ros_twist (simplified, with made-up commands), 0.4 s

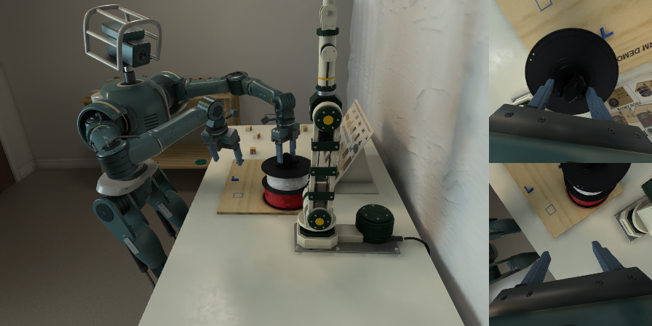R 444 -135 264, 6 32 -94, 99 -16 0, 80. L 593 77 190, 1 0 -100, 45 89 1, 62. Base. Camera 875 -1164 786, -31 85 -44, 95 31 -6

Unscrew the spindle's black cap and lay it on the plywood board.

right_twist: {linear: {x: 0.000, y: 0.000, z: 0.000}, angular: {x: 0.00, y: 0.00, z: 0.00}}
right_gripper: {position: 0.080}
left_twist: {linear: {x: 0.000, y: 0.000, z: 0.000}, angular: {x: 0.00, y: 0.00, z: -0.01}}
left_gripper: {position: 0.022}
cmd_vel: {linear: {x: 0.000, y: 0.000}, angular: {z: 0.000}}
